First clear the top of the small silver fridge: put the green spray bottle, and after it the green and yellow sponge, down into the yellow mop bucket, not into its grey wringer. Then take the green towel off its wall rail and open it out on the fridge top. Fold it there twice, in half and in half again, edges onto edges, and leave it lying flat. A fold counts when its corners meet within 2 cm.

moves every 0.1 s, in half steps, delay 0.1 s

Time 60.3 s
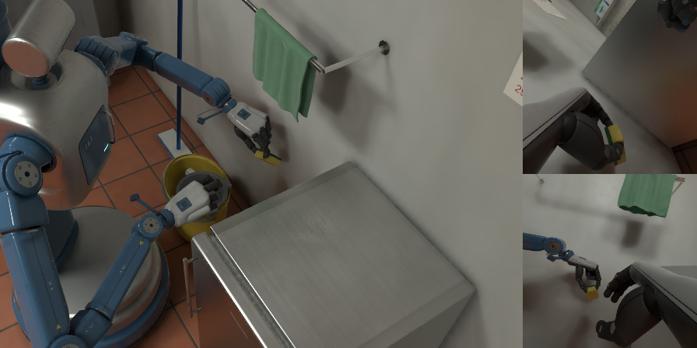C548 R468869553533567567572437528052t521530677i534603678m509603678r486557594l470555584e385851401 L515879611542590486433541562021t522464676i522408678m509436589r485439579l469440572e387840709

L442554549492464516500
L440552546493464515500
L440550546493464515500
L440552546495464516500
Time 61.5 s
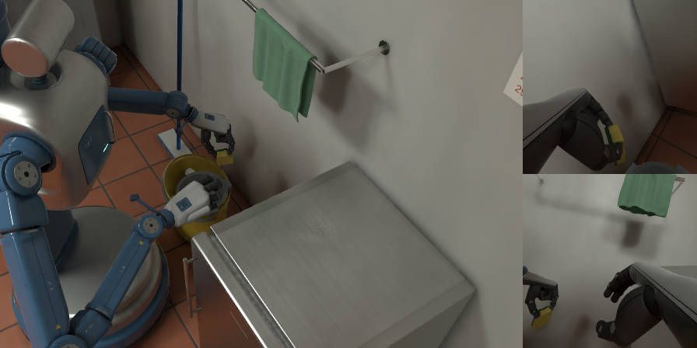C548 R468869553533567567572437528052t521530677i534603678m509603678r486557594l470555584e385852401 L480911641522597489403521492021t522464676i522408678m509436589r485439579l469440572e328864670

L434554538494464512500
L433554536494464512500e450498437
L432554532494464512500e455478476
L434552528494462509500e459468498
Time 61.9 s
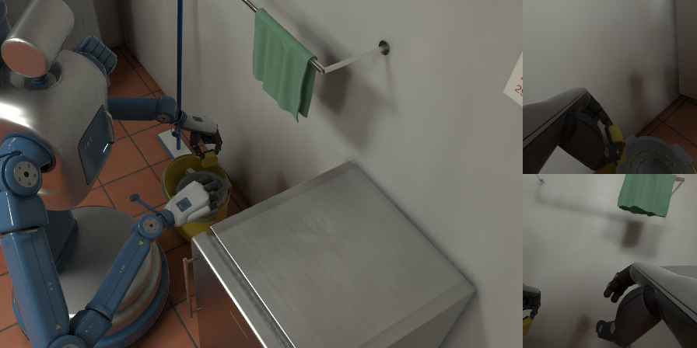C548 R468869553533567567572437528052t521530677i534603678m509603678r486557594l470555584e385852401 L464923650516598487407510464021t522464676i522408678m509436589r485439579l469440572e316865654

L432552522494462509500e460474489
L431550518494462509500e462480478
L432548512495462506500e465484471
L433548509495462506500e467484472
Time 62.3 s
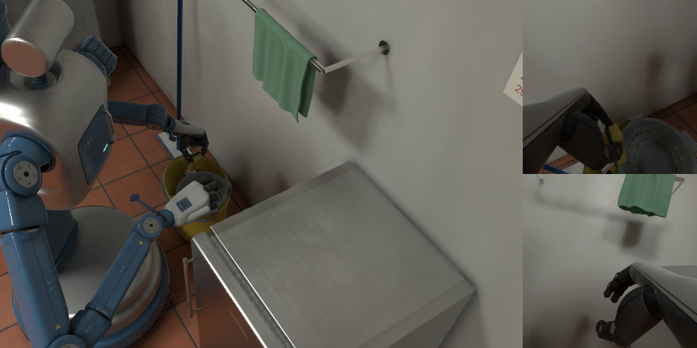C548 R468869553533567567572437528052t521530677i534603678m509603678r486557594l470556584e385851401 L452933655514598486418503443021t522464676i522408678m509436589r485439579l469440572e307859653

L436546507496464505500e472486478
L443542507496468505500e479486488
L455532506496476505500e488488501
L471520504498484504500e495488511
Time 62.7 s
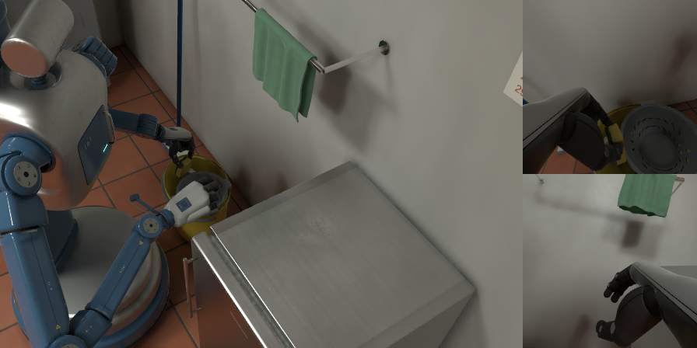C548 R468869553533567567572437528052t521530677i534603678m509603678r486557594l470555584e385852401 L438943657515598485437498422021t522464676i522408678m509436589r485439579l469440572e301855648

L487508502e500494510
L497502500500498500500e502500506
hold
hold
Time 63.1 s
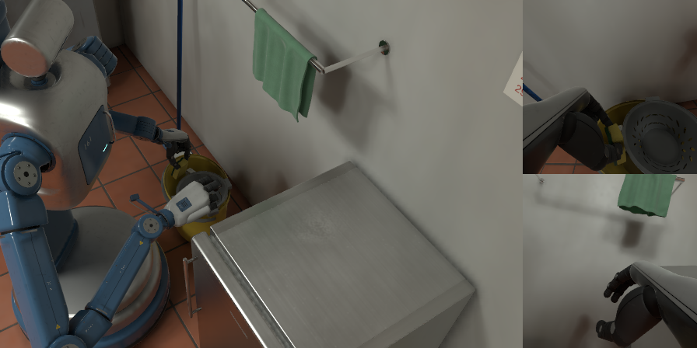C548 R468869553533567567572437528052t521530677i534603678m509603678r486557594l470555584e385852401 L436945657515598485441497419021t522464676i522408678m509436589r485439579l469440572e300854649

hold
L486504508508502501500e498488514
L475514516514504502500e495478528
L475536516513504501500e503480542
L485556511507502500500e514498529
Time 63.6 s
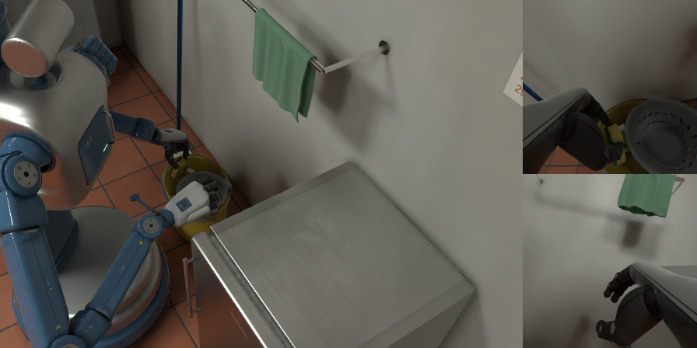C548 R468869553533567567572437528052t521530677i534603678m509603678r486557594l470555584e385851401 L433947659513599490440500420021t522464676i522408678m509436589r485439579l469440572e299851652

L494570505504502499500e518518502
L497572502e517528483
L499572498500500500500e519532479
L502570496497500500500e525526497
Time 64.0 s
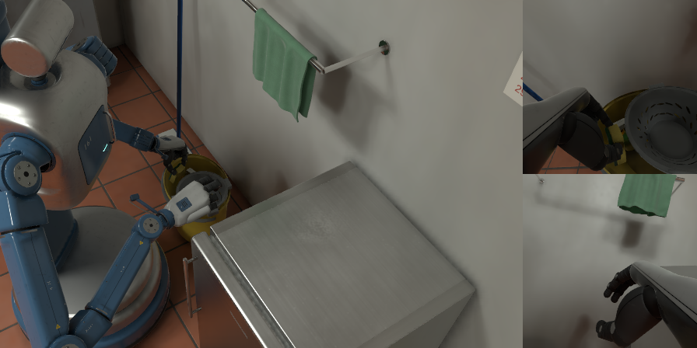C548 R468869553533567567572437528052t521530677i534603678m509603678r486557594l470555584e385852401 L431960661513599493439503421021t522464676i522408678m509436589r485439579l469440572e302854654

L505564494494500499500e529524506
L506560495494500499500e527524503
L507560493493500500500e526526496
L507560493493500500500e528526495
